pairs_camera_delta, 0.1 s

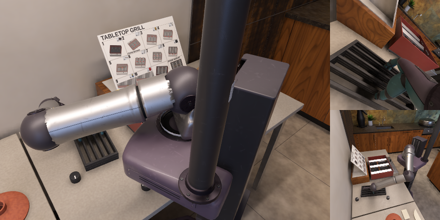R -327 110 1116, 1 77 64, 87 -32 38, 79, tips 15 0 125, 24 94 126, 6 95 125, -10 42 57, -22 41 51. Base. Camera 833, 1 -77 -64

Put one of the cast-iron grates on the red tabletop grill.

position x=+0 y=-4 z=-3 grip=-15 thumb thumb_x=+2 thumb_y=+40 thumb_z=-3 index index_x=-1 index_y=-23 index_z=+0 middle middle_x=-1 middle_y=-20 middle_z=-2 ring ring_x=+0 ring_y=+0 ring_z=-1 little little_x=+0 little_y=+0 little_z=+0
